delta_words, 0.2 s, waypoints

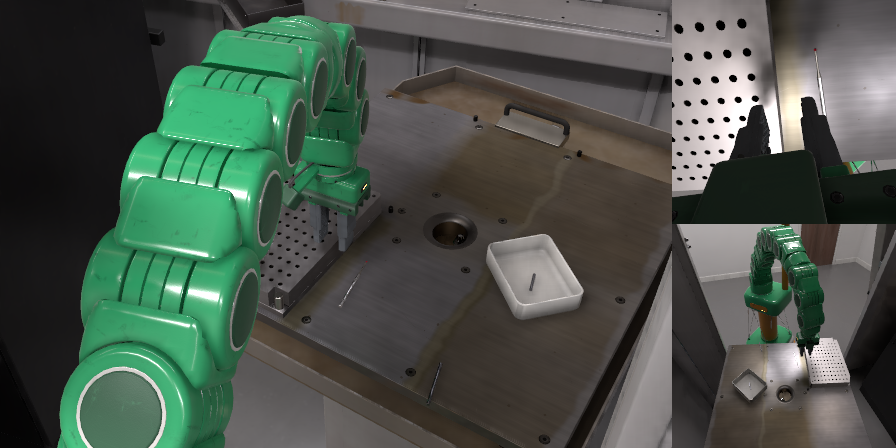R -19 811 864, 0 100 0, 89 0 -46, 30. Camera 882, -1 67 74, 100 2 0

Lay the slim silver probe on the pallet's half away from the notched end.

R right 16 down 11 near 32 ccw 2
